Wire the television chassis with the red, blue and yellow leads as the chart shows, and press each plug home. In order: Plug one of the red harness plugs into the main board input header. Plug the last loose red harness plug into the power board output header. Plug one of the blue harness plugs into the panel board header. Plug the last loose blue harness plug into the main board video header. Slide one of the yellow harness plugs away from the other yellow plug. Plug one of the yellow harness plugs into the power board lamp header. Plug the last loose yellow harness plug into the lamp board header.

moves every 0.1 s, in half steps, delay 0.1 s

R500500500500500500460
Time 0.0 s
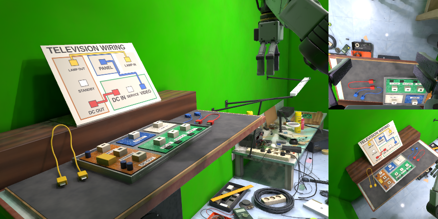C513 R582516441500600500443500418120e578497361

R495502507500496500460e506488501
R488504519500488500460e509476505
R475506535500476502460e505474521
R461510556498464502460e499472542
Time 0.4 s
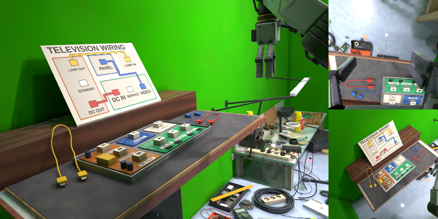C513 R581517443500600499449499414102e579495361

R448512576498452502460
R440508589500442502460
R433504596499436504460
R429504598499434506468e493488604
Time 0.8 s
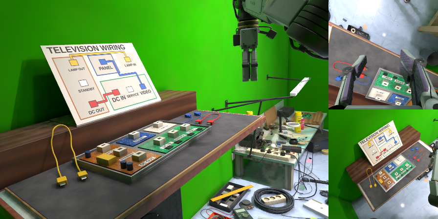C513 R569519460500600497484497401065e578488374

R431512596499436506500
R435522597499436506500
R440540589499434508500
R446562576499434508500
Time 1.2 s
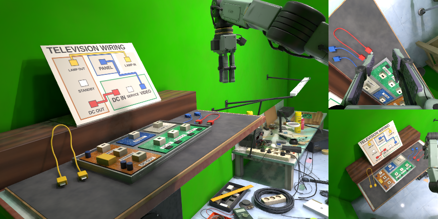C513 R555522481499600494532495405038e577487397

R457584557501436508500
R469598540501436508500
R481602526501440508500
R490596513501448506500
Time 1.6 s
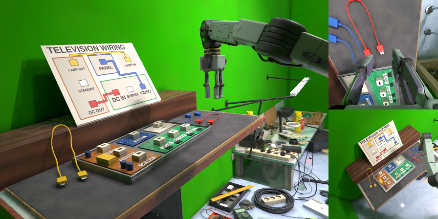C513 R547541492497600492572497431038e576494411

R495576505501460504500
R498552500501472504500
R500526500502486502500
hold
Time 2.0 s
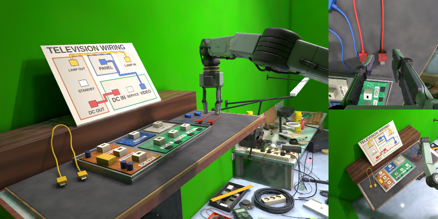C513 R546555493496600492588500452038e573499411

hold
R500500500500500500500
R500504500
R500510502
R498518504
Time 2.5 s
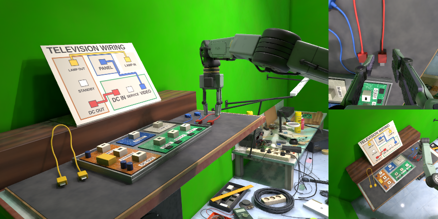C513 R546556493496600492588500453038e573499411

R499524504500500498500
R500526502
R500526502
R500520500
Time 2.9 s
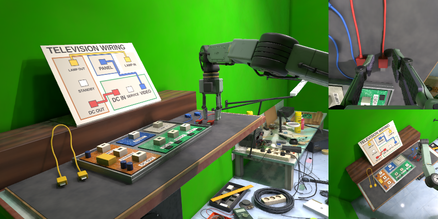C513 R545561494497600492588499453038e572502412

R500516500
R500510500
hold
R500502500500500500462
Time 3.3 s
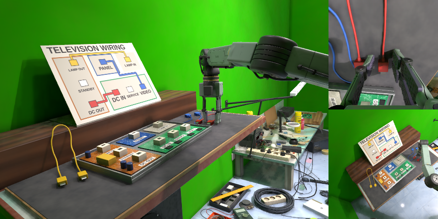C513 R545564494497600492588499453038e571503411

hold
hold
hold
hold
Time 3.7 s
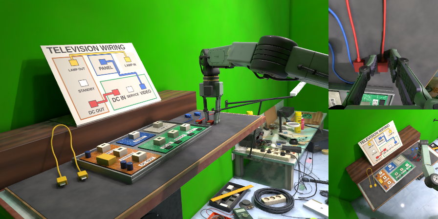C513 R546564494497600492588499453023e571503411

hold
hold
hold
hold
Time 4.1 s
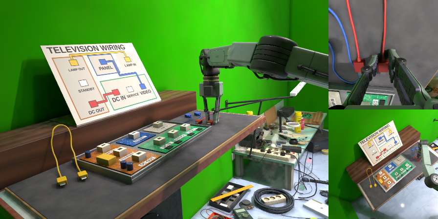C513 R546564494497600492588499453021e571503411

R498492500
R498482500
R500474500
R502476500
R500484500
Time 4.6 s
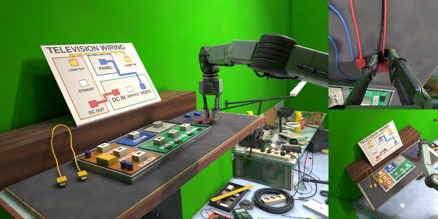C513 R545561494497600492589499453021e572502411

hold
hold
hold
R500490500503496504500
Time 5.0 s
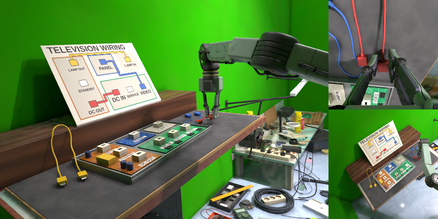C513 R545559494497600492588499453021e572501412

R501478496509490509500e499488476
R494462487514480516500e494492451
R483452476521472523500e488502432
R473450462529466528500e487510410
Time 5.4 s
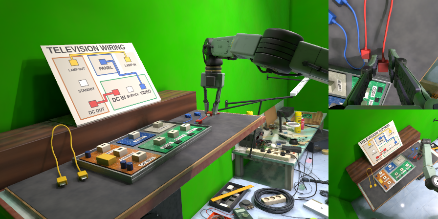C513 R544553492488599499592511464021e572500406

R464454451533464528500e489520398
R455464440537462529500e492530386
R448478431541462527500e503528379
R447488429543464526500e514528377
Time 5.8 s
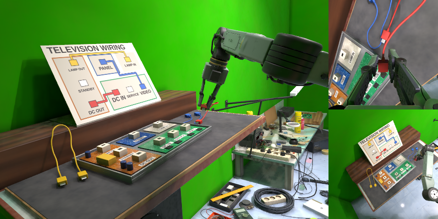C513 R536544481465592518593537496021e569503385

R446492431543466524500
R446498431548468522500
R445502428552470521500
R442502430552472519500
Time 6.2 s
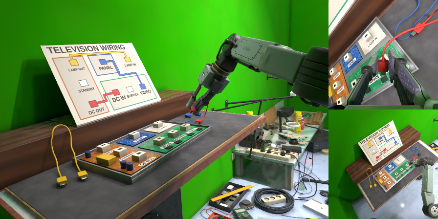C513 R524543466443574536582546533021e573511359

R438504430554474517500
R443506428557478515500
R447506429557482515500
R445508428559484513500
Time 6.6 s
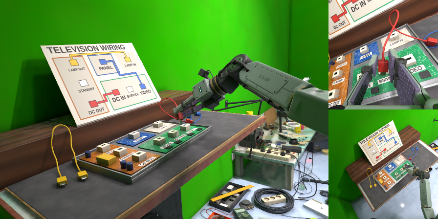C513 R511543450428549550568534565021e582531338

R444512430559488512500
R449514437553490511500
R458514450545494510500
R470514468531496506500
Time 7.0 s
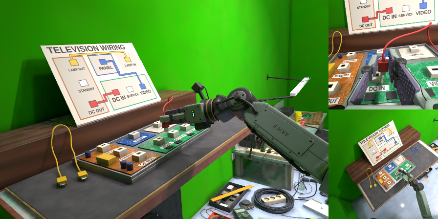C513 R500545436421520558560509579021e594562330

R480512479520498504500e521548509
R491506491510498501500e509522505
R496504498e504508502
Re500502502
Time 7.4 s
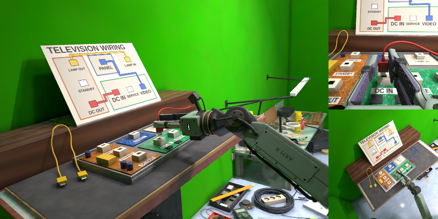C513 R497547432420510559559500581021e600574332

hold
hold
hold
hold
R500500502502500502500
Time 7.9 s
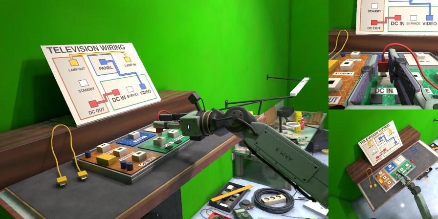C513 R496547432420511559559500581021e600574332

R499502504504500502500
R498506504506500503500
R497508506506500503500
R499512504504500502500
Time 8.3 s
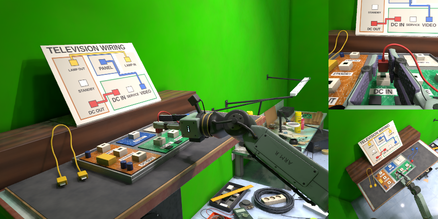C513 R496548433419508559559498581021e600577333

R500516502
R500520500
R500522502
R500524502e506506499
